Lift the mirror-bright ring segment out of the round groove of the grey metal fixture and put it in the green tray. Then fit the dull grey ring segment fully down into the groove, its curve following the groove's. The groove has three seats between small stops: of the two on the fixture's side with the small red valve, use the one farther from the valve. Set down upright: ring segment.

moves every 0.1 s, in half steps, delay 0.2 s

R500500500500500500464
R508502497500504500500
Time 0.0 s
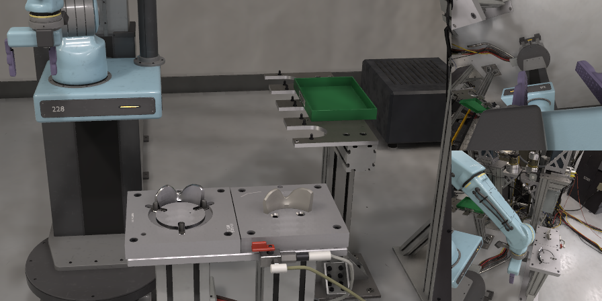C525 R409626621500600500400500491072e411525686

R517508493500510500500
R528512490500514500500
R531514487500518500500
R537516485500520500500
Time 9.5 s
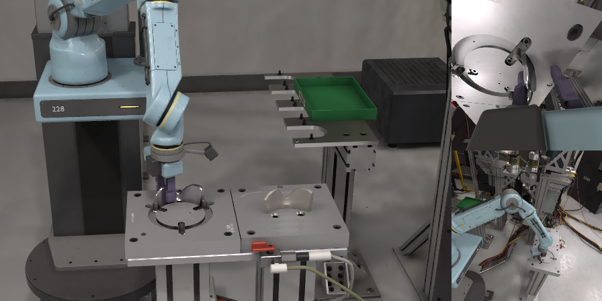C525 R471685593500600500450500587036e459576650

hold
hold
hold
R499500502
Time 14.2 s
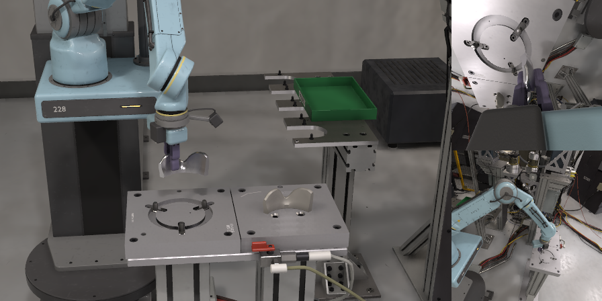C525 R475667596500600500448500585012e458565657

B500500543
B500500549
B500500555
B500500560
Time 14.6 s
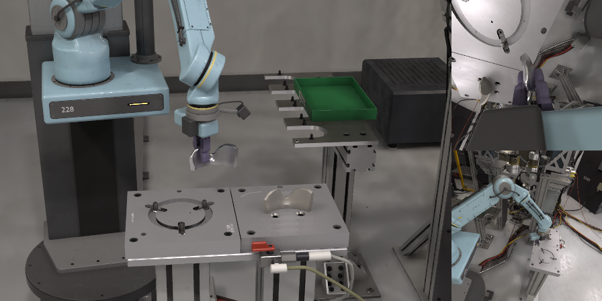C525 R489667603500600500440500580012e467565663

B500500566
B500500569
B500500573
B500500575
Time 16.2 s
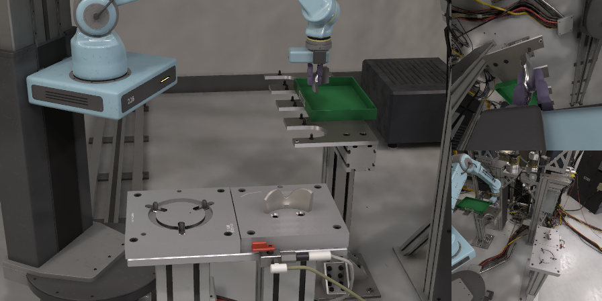C525 R563667728500600500400500498012e502565743

B500500554
B500500548
B500500541
B500500535
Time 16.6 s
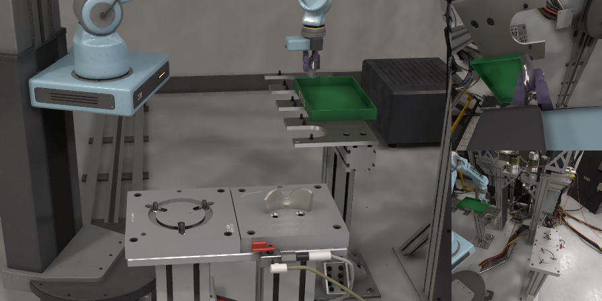C525 R563667754500600500401500483012e499565762

B500500527
B500500519
B500500512
hold
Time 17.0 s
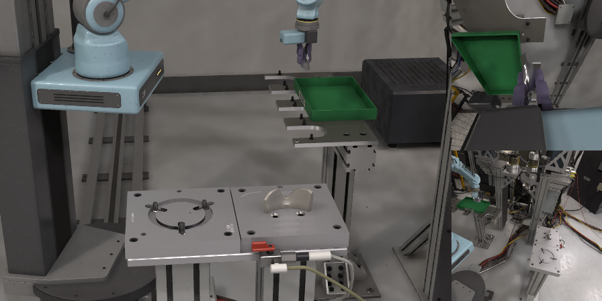C525 R560667772500600500404500471012e496565772

hold
hold
hold
hold
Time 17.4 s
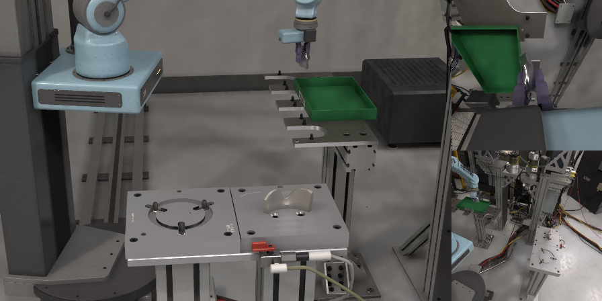C525 R559667774500600500405500470012e496565774

R504500502
R509502505
R516508508500498500500
R521510511500496500500
R528514516500496500500
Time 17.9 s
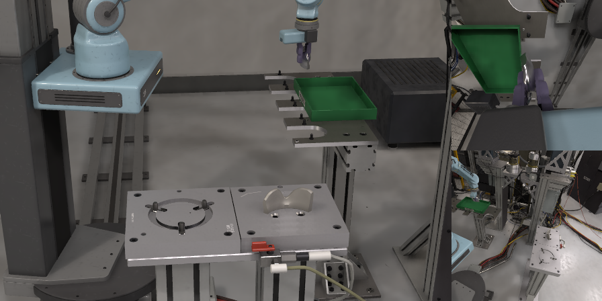C525 R561668775500600500405500470012e496566774

R535520520501496498500
R539526520501494498500
R541530521502494501500
R542534524502494501500
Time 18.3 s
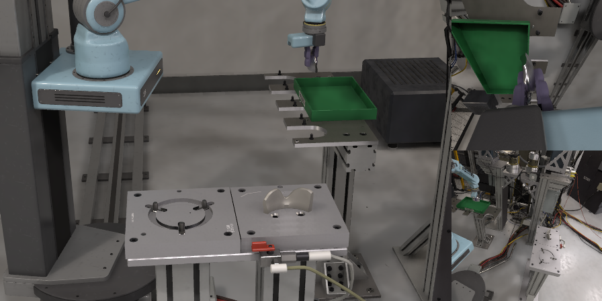C525 R567672779500600500406500467012e500573775

R541540521501494498500
R537546519501492498500
R532550516500492500500
R525552513500494500500
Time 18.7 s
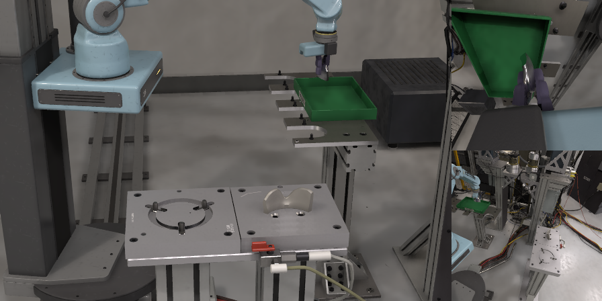C525 R575680783500600500407500463012e506586776

R517552511501494498500
R510548507501494498500
R507544504
R502536501500496500500
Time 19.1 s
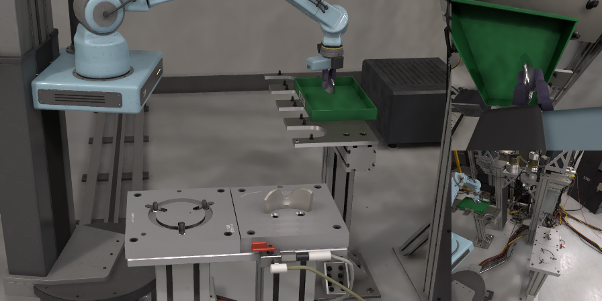C525 R581693786500600500410500457012e510601775

R500528500
R500520500502498501500
R500512500502498501500
hold
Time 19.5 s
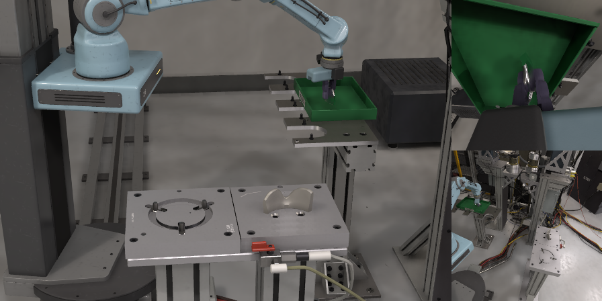C525 R582701786500600500411500455012e511609775

hold
R500498500
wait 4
R500500500
hold
R500502500
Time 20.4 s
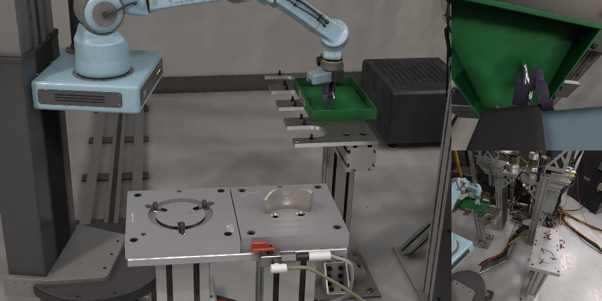C525 R582702786500600500411500455012e512611774

hold
R500502500
R499502502
R499504502
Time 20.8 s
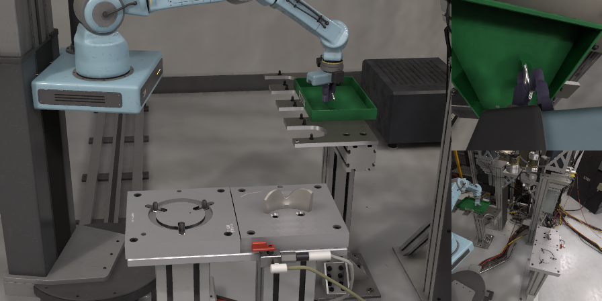C525 R582703786500600500411500455012e512611774

R500502500
R500502500
R500504500
R500504500
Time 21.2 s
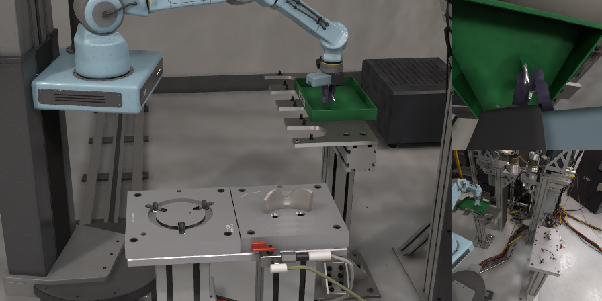C525 R582704786500600500411500455012e512612774

R500504500
R500504500
R500506500
R500506500
